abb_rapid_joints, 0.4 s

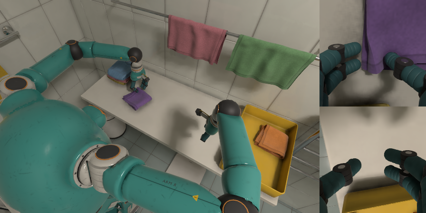R joints 78 106 -68 116 -71 66 -155, 409 -382 988, 17 19 -97, 98 2 18, 28, tips 0 -23 146, 12 22 147, -12 22 147. L joints 89 40 -71 87 -96 88 -125, 504 76 894, 0 1 -100, -99 17 0, 28, tips 0 23 145, 12 -22 146, -12 -22 147. Torso joints 465. Base. Camera -9 -459 1667, 48 37 -79, 58 -81 -2
T_ROB_R: MoveAbsJ [77.9,106.3,-68.0,115.8,-71.0,65.9,-155.2], vmax, fine, tool0;
T_ROB_R: g_MoveTo 27.8;
T_ROB_R: Set_thumb [0.0,-22.9,145.7];
T_ROB_R: Set_index [11.5,22.0,146.9];
T_ROB_R: Set_middle [-11.5,21.9,146.5];
T_ROB_L: MoveAbsJ [89.5,40.3,-71.1,87.2,-95.5,88.1,-124.6], vmax, fine, tool0;
T_ROB_L: g_MoveTo 28.4;
T_ROB_L: Set_thumb [0.0,23.3,145.1];
T_ROB_L: Set_index [11.5,-21.9,146.5];
T_ROB_L: Set_middle [-11.5,-22.4,146.6];
Set_torso [465.3];
Set_base [0.0,0.0,0.0];

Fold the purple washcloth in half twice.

T_ROB_R: Set_thumb [0.0,-23.0,145.6];
T_ROB_R: Set_index [11.5,22.1,146.9];
T_ROB_R: Set_middle [-11.5,21.6,146.4];
T_ROB_L: MoveAbsJ [89.3,40.5,-71.1,87.8,-95.7,88.0,-124.2], vmax, fine, tool0;
T_ROB_L: g_MoveTo 21.3;
T_ROB_L: Set_thumb [0.0,18.3,144.1];
T_ROB_L: Set_index [11.5,-18.0,145.5];
T_ROB_L: Set_middle [-11.5,-18.4,145.6];
Set_base [0.0,-0.1,0.0];
